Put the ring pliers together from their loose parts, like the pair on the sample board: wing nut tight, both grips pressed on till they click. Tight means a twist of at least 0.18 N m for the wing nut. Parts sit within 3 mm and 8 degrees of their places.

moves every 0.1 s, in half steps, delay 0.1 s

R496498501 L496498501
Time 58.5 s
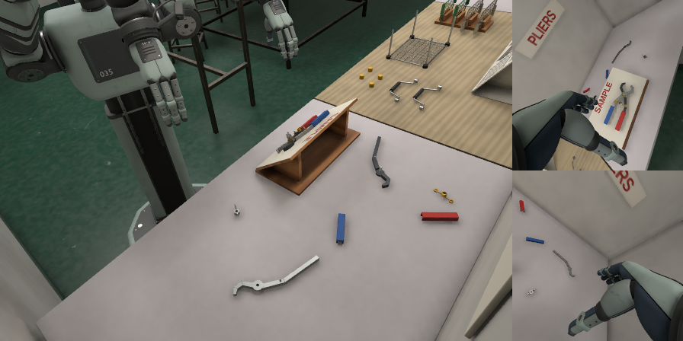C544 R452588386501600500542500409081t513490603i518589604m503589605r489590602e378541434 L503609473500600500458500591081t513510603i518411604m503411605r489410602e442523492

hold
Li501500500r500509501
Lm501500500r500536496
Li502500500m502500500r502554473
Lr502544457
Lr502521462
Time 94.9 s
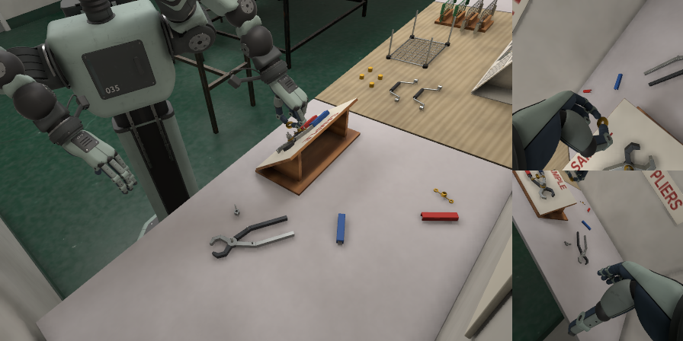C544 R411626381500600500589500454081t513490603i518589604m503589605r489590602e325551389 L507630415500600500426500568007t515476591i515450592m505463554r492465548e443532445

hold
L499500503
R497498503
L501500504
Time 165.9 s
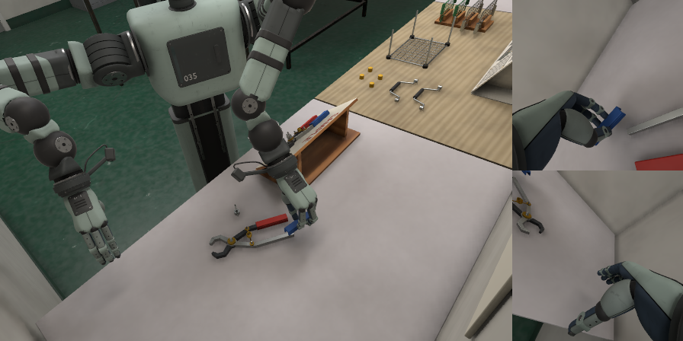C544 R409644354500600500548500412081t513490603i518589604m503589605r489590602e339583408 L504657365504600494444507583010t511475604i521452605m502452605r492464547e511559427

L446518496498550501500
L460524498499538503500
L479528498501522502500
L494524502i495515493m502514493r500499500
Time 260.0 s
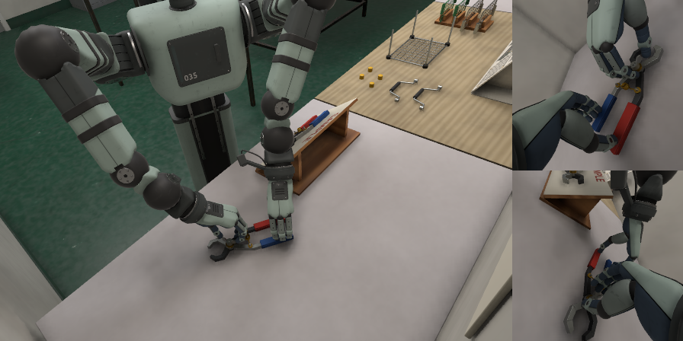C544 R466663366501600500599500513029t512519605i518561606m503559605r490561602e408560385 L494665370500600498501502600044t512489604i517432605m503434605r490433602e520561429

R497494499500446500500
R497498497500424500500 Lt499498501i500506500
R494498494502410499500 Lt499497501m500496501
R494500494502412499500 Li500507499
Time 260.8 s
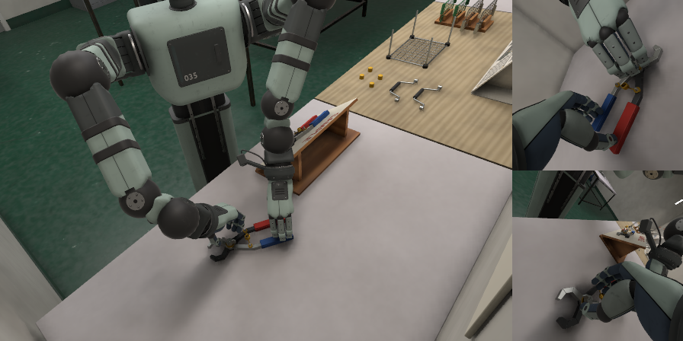C544 R464661364501600500551500586035t512515604i518563606m504563605r490564602e418571383 L494665370500600499501501600040t512488605i517438605m503432605r490433602e520561430

Lt500499499i500495501
hold
R502504499 Li501495500m501499501
R501510497500502500500 Li501494500
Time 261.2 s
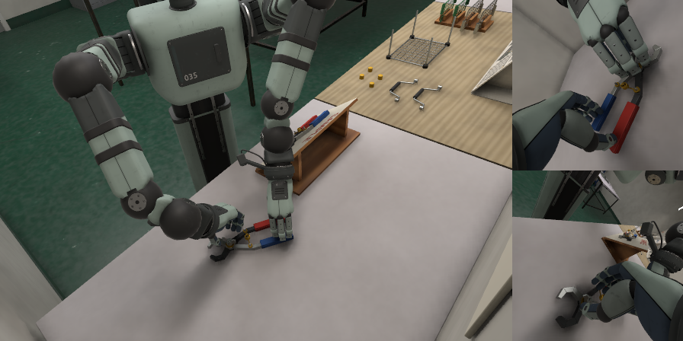C544 R464661364501600500549500587035t512515604i518563606m504563605r490564602e419571383 L494665370500600499501501600041t512488604i517437605m503432605r490433602e520561430

R501512497 Li501493500
R502512499500502500500i500499500
Rt500504500i500495500m500496500r500496500 Li500494501
R500504500t500505500i500494500m500495500r500495500 Lm500500502
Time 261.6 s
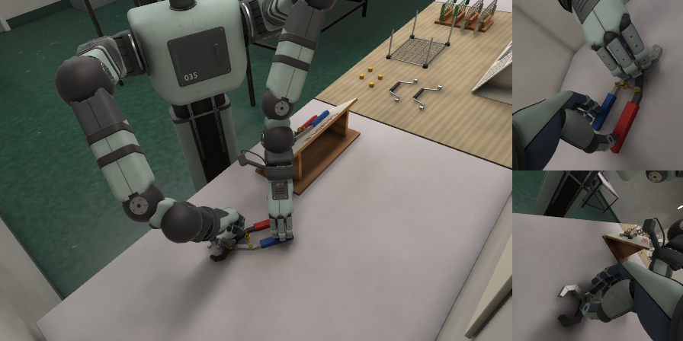C544 R464663364501600500550500587035t512515604i518563606m504563605r490564602e419573382 L494665370500600498501502600043t513488604i518434605m504432605r490433602e520561430

Ri500494500m500495500 Lt499499501
Rt500504500i500494500m500495500r500496500
Rt500503500i500494500m500495500r500496500
Rt500503500i500494500m500495500r500496500 Li499496500m500500501
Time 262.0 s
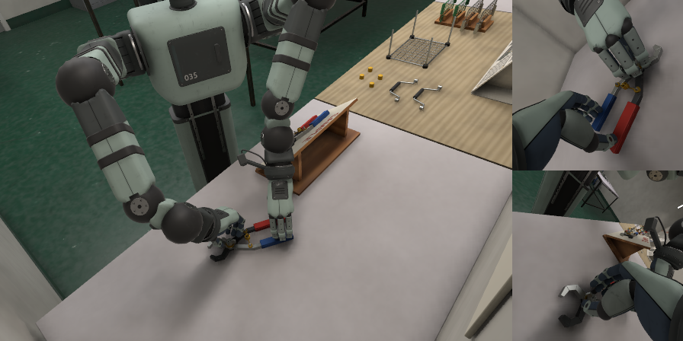C544 R464664364501600500550500587024t512520604i518556606m504557605r490559602e419573382 L494665370500600498501502600043t513488605i518433606m503432605r490433602e520561430

Rt500503500i500494500m500495500r500496500
Rt500504500i500493499m500495500r500496500
Rt500504500i500493499m500495500r500496500 Lt499499500i500498500
Rt500504500i500494500m500495500r500496500 Li500499500m500500501
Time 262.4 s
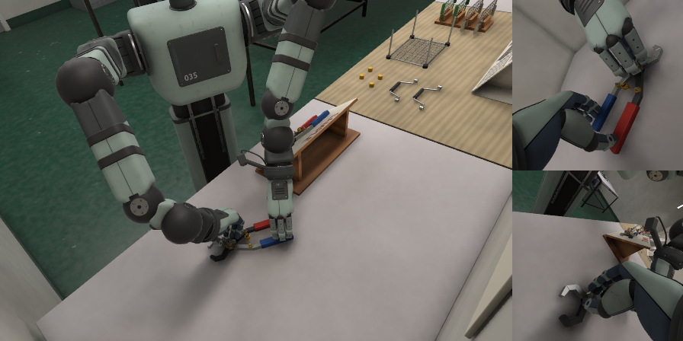C544 R464664364501600500550500586013t512524604i518548606m504551605r490554602e419573382 L494665370500600498501502600044t513488605i517431605m503433605r490433602e520561430

Rt500504500i500496500m500500499r500496500
Rt500504500r500496500 Li501500500
Rt500504500m500501499r500495500 Li500501500
Rt500504500r500495500
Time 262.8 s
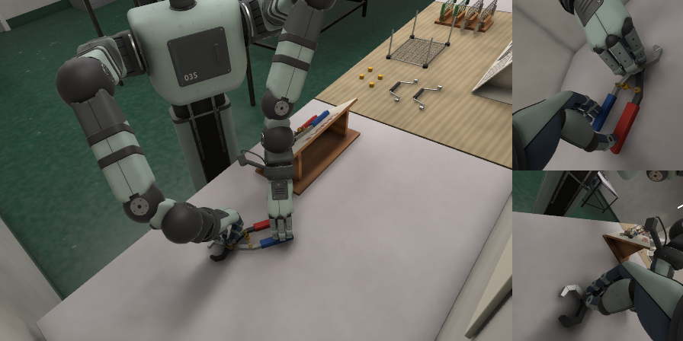C544 R464664364501600500550500587005t513528604i518542605m503550605r490549602e419573382 L494665370500600498501502600044t513488605i517431605m503433605r490433602e520561429

Rt500501500r500499500 Li500502500
Rt501512496i499493497m500497499r500497499 Li501502500
Rt503522490i498487494m500494497r500495498
Rt504527486i498484492m500492496r501494497 Lt499499499i501503500
R500500500500502500500m500493497
R501500502501504502500i496484492r501494497 Li500503500
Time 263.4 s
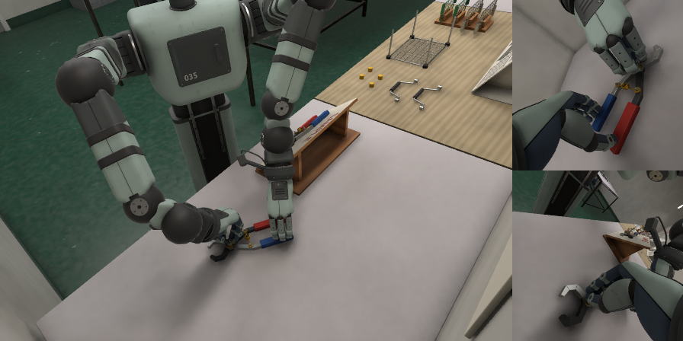C544 R464664364501600500550500587000t512532604i519541605m503549604r489547603e419573382 L494665370500600498501502600044t513489605i518431605m503433605r490433602e520561429

R501500502501510502500 Lt499498500i500503500
R503500501500516500500i498484492r500495498
R503500501500524500500t504526487 Li500504500
R503500501500534500500
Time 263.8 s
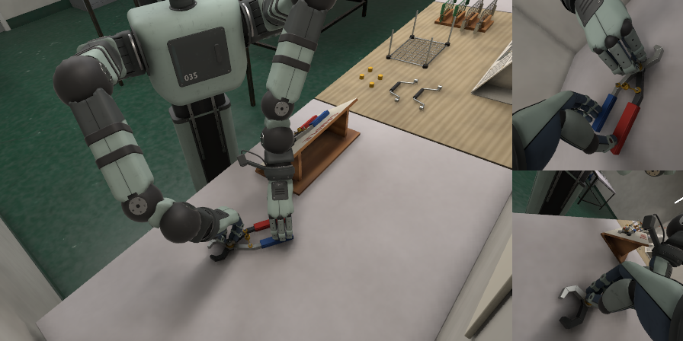C544 R465664364501600500556500583000t512532604i518540605m503548604r489547602e418572382 L494665370500600498501502600044t512489604i518432605m503434605r490433602e520561429

R503500503500544500500e473480500 Lt499497501
R505500503498550501500
R505500503498554501500 Lt500497501i500505500
R506500500500556500500 Lm500499501
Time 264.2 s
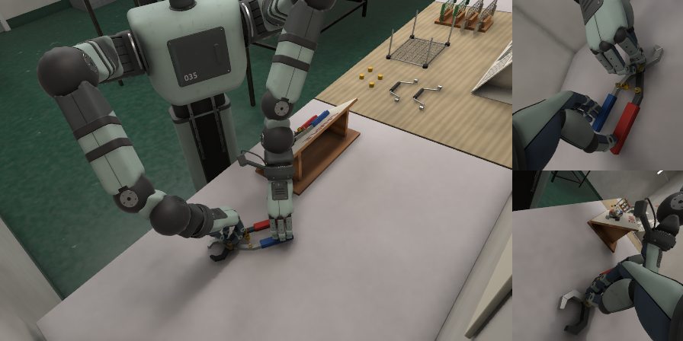C544 R465664365501600500578499563000t511531604i517540605m503548604r489548602e413567383 L494665370500600498501502600043t512489605i518433605m503433605r490433602e520561429

R506500500501556502500t506527487m501495499r501493497
R506500500501556502500 Lt500498500
R506500500500550500500i499487493 Li500502500
R504500499500540500500 Lm501499501
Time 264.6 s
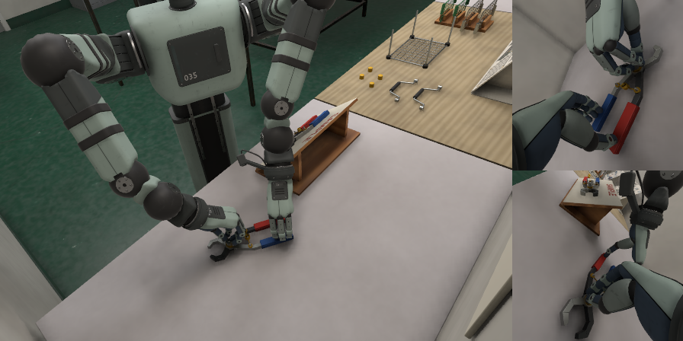C544 R466663365501600500597500526000t511531604i517539604m504548604r489549603e409562384 L494665370500600499501501600042t512488605i518434605m503433605r490433602e520561429

R504500499498526501500
Rt508529486i499489495m500496499r501491496 Li500501500
hold
hold
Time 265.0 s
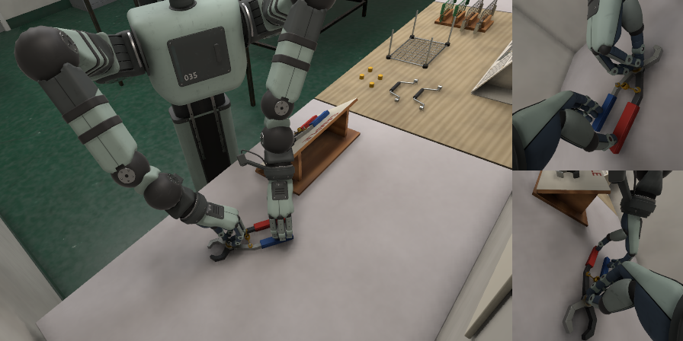C544 R467663365501600499600499507000t510530604i517538604m504548604r489550603e408560385 L494665370500600498501502600042t512488605i518434605m503433605r490433602e520561429

R501502497501502502500 Lt500498499
R502502499501512502500 Lm500499500
R504500499500522500500
R504500499500528500500e492498500 Lt500499500i499500500
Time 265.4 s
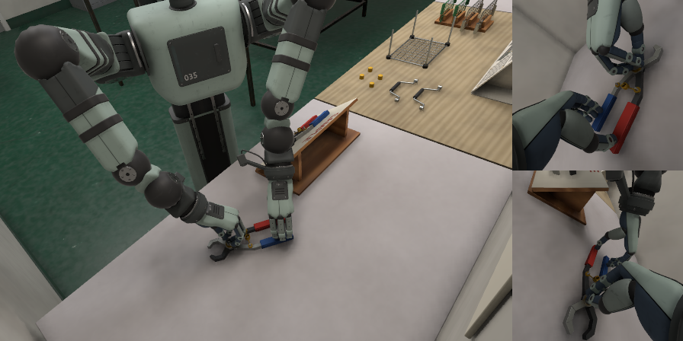C544 R467663365500600499600500501000t510530604i518537604m504548604r489550603e408560385 L494665370500600498501502600042t512488604i518434605m503433605r490433602e520561429

R506500498500532500500t509529485i498491495
R506502498500530500500
R504500499500524500500 Lt501499501m501500501
R504500499500514500500t510530485i498493496r502489495
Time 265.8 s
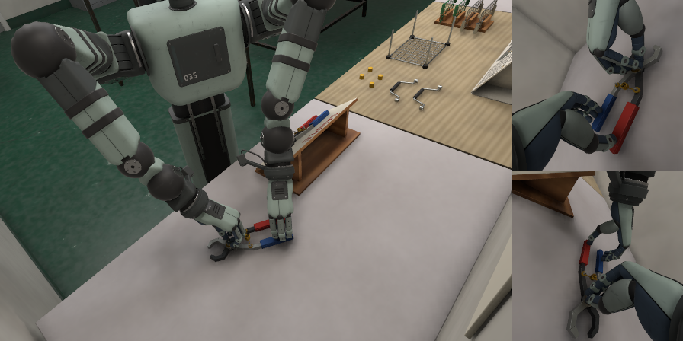C544 R467663365501600499598499481000t510530604i518536603m504548604r489551603e407559386 L494665370500600498501502600042t512488604i517434605m503432605r490433602e521561429

hold
hold
R504500499501512502500 Li500499500
R504500499501522502500t512530485i499493497r500490495 Lt502500500
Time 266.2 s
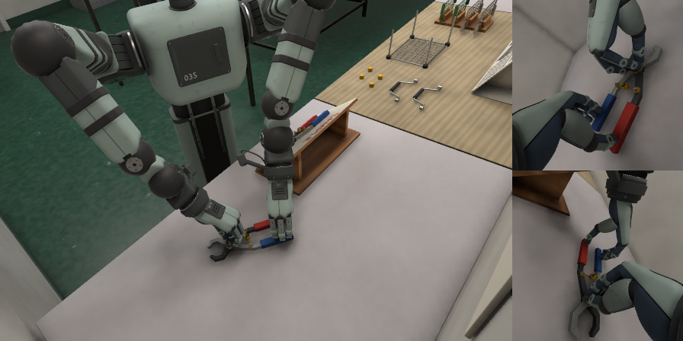C544 R468663365501600499597499476000t510529604i517537603m504548604r490551603e407558386 L494665370500600499501501600042t512488604i518434605m503433605r490433602e520561429

R504500499500524500500
R506502498500522500500
R504502499500514500500 Li500499501
Lm500501501
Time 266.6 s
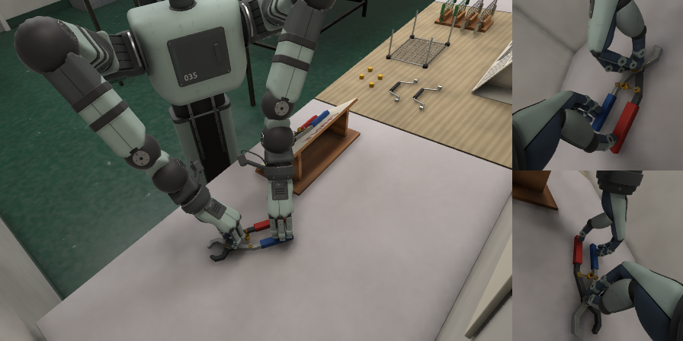C544 R468663365500600499592499462001t510529604i518536603m504548604r489553603e409557387 L494665370500600498501502600042t512488604i518434605m504433605r490433602e520561429

hold
hold
R504502501t507516494i499497498m500498499r501495498 Lt502500501
Rt499500500i500499500m500499500r500501500 Li500498500
Rt500499500i500501500m500501500
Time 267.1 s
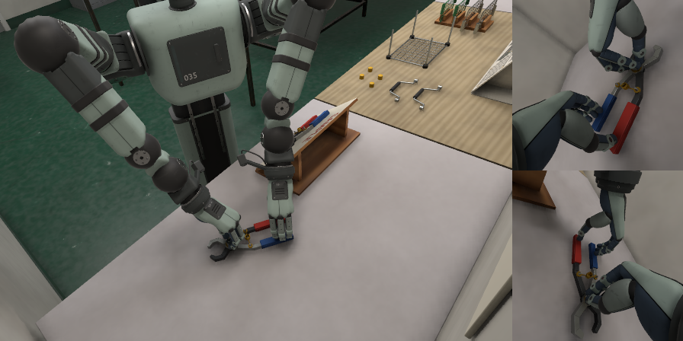C544 R468663364500600499592499461001t511529604i518537604m504549604r489552602e409557387 L494665370500600498501502600042t512488604i518434606m504433605r490433602e521561430

Rr500501500 Li500497500
Rt501501500i500501501m500503501r500501500
Rt501501499i500502501m500502500r500502500
Rt501497499i500505501m500505500r500505500 Li499497500
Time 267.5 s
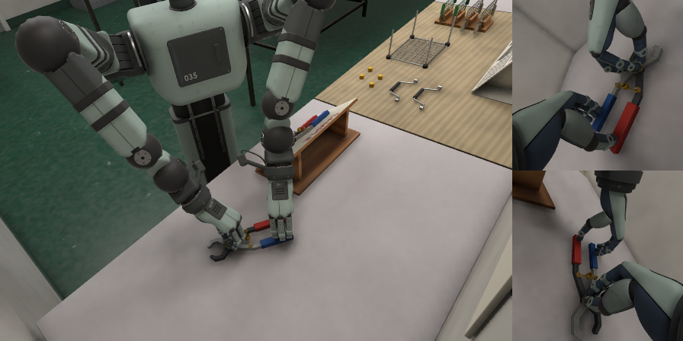C544 R468664364500600499592499461006t509526605i518538604m504550605r489554602e409557387 L494665370500600499501501600042t512488605i518434605m504433605r490433602e520561430

Rt502494499i500512501m500509500r501507500
Rt504491500i500518501m500511501r501509500 Lt502501500i499496500
Rt503490500i500519501m500512501r501510500 Li500497500
Rt501493500i500514500m500509500r500508500
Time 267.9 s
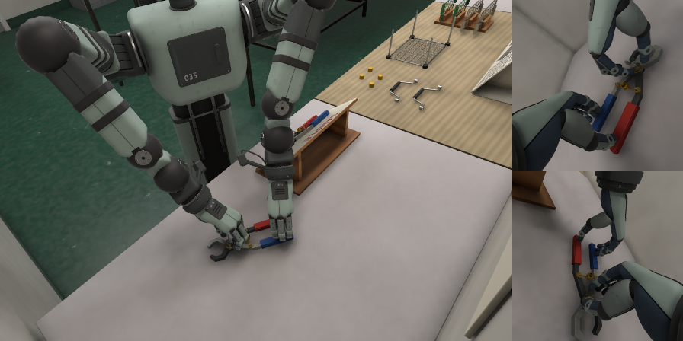C544 R468664365500600499592499461024t512519604i518552605m504560605r489562602e409557387 L494665370500600499501501600042t513488605i517433605m504433605r490433602e520561430

Rt500498500i500508500m500504500r500504500 Lm499500500
Rr500500499 Lt502501500
Rm500498500r500498500
R500496500r500497500
R500488500m500497500 Lm500500501
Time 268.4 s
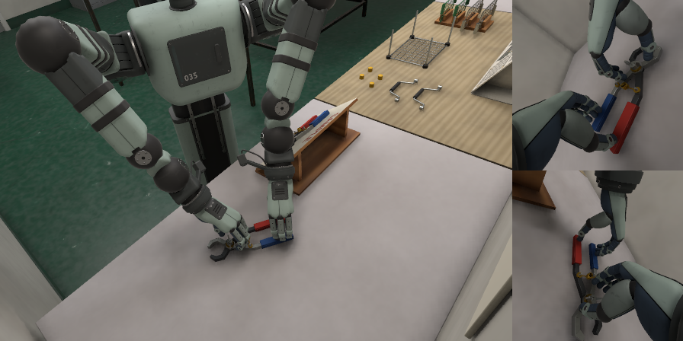C544 R468664365500600499592499461036t513515604i518563605m504566605r489567602e409557387 L494665370500600499501501600043t512488604i517433605m503433605r490433602e520561430

R500476500i500501500m500499500r500498500 L500518508
R498464501 L500512508i501497501
R490456501t500496500i500504500m499504500r500503500 L500500508
R475454501t500495500i500505500m499505500r500504500 L500484508
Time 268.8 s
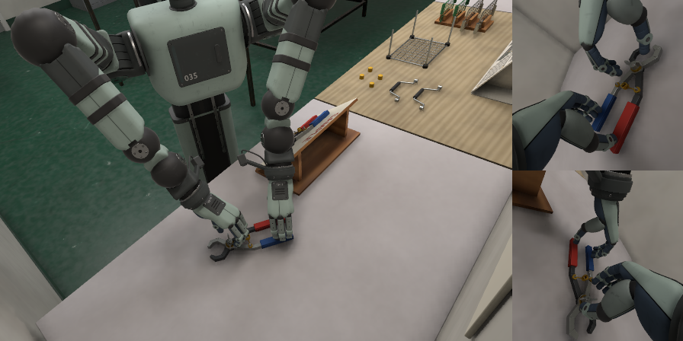C544 R468659364500600499592499461036t513515604i518563605m504564605r490564602e408554389 L494665370500600499501501600043t513488604i517433605m503433605r490433602e520561430

R461456502t500497500i500503500m500503500r500503500 L502466506t499501500i501497500m499500500r500498500
R451458503t500495500i500504500m500504500r500505500 L504452505i500500499m500499500
R444460503t500497500i500502500m500502500r500502500 L513450507t498504500i500498500m500496500r500495500
R444462503t500494500i500505500m500505500r500505500 L524454509t499505500i499497500m500495500r500495500
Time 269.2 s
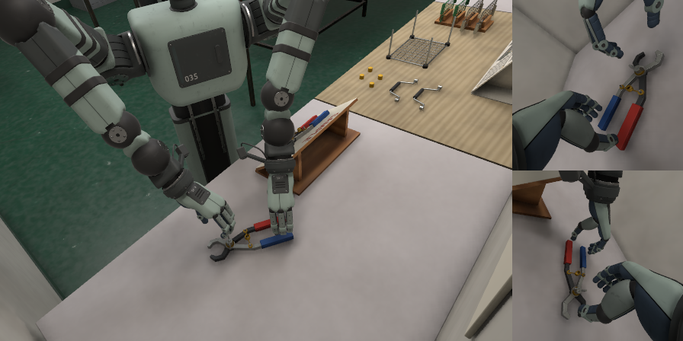C544 R461650364500600499592499461044t513511604i518568605m503568605r489568602e399546394 L495659371500600500501500600046t514489605i518430606m503432606r489432602e521556433

R448466502t500498500i500502500m500502500r500501500 L534456508t499503500i500498500m500497500r500497500
R454470502t500496500i500504500m500504500r500504500 L540458508t500505500i500497500m500495500r500496500
R465476502t500498500i500502500m500502500r500502500 L540460508t500503500m500497500
R477482501t500495500i500505500m500505500r500505500 L541460510t500506500i500495500m500494500r500494500
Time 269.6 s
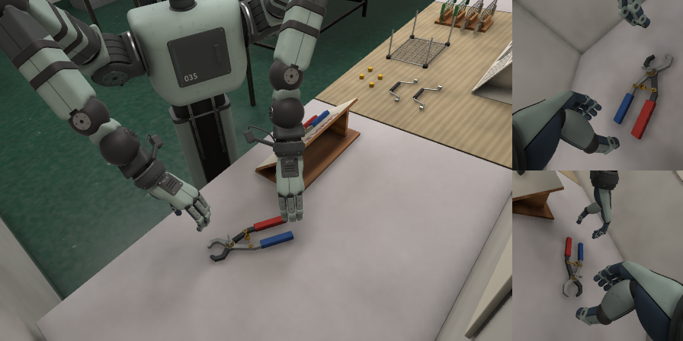C544 R449642364500600499592499461053t512507604i518572605m503572605r489572602e388541400 L501649372500600500501500600054t513494605i518427606m503427606r489427602e525549440

R488490502t500493500i500507500m500507500r500507500 L538462509t500503500i500498500m500498500r500498500
Rt500490500i500509500m500510500r500510500 L532466509t500505500i500495500m500495500r500495500
Rt500489500i500511500m500511500r500509500 L523474507r500497500
Rt500490499i500509499m500510500r500509500 L516484505t500506500i500494500m500494500r500494500
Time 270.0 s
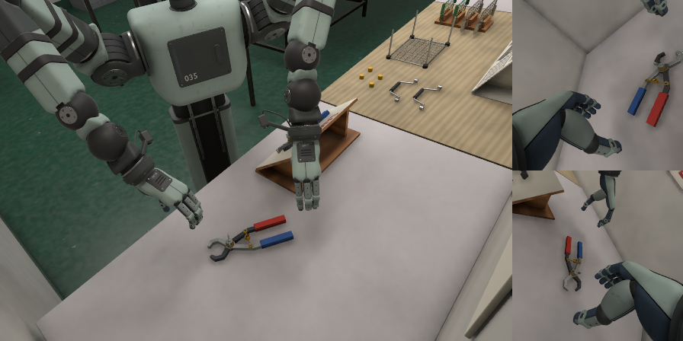C544 R446640364500600499592499461068t512499604i518580606m503580605r489580602e385540402 L509641374500600500501500600064t513499605i518423606m503423606r489422602e530545447

L509492503t500508500i500494500m500492500r500492500
Rr500504500 L503496501t500509498i500492498m500491499r500491500
hold
hold
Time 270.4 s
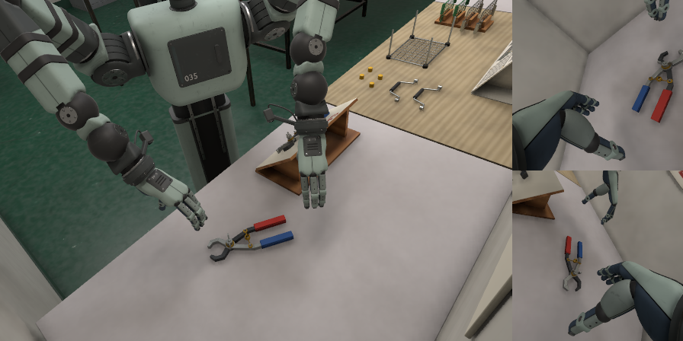C544 R446640364500600499592499461081t512490603i518589604m503590605r489589602e385540402 L512639374500600500501500600081t513507604i518414605m503414606r489413603e531544449

Lt500501500
hold
hold
hold
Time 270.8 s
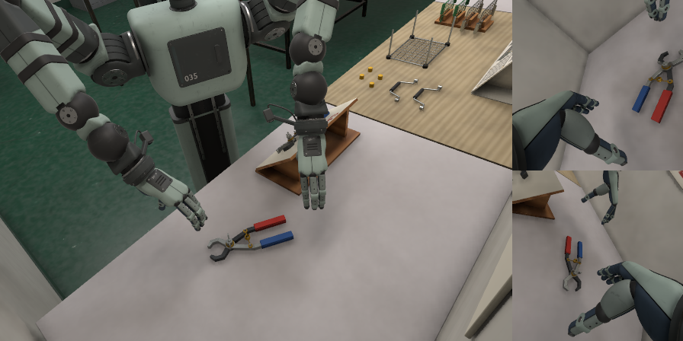C544 R446640364500600499592499461081t512489603i518589604m503590605r489590602e385540402 L512639374500600500501500600081t512511603i518415605m503411605r489410602e531544449

hold
hold
hold
hold
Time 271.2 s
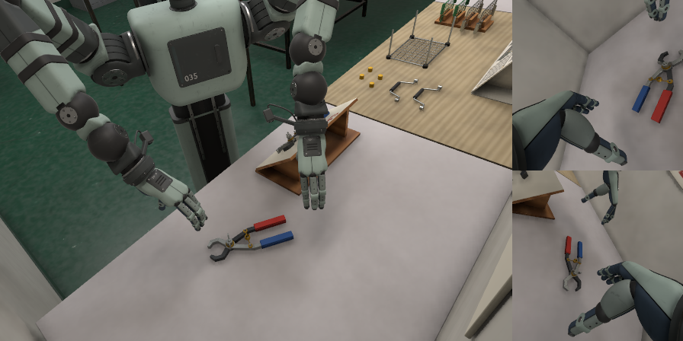C544 R446640364500600499592499461081t512489603i518589604m503590605r489590602e385540402 L512639374500600500501500600081t512510603i518415605m503411605r489410602e531544449

hold
hold
hold
hold
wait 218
done
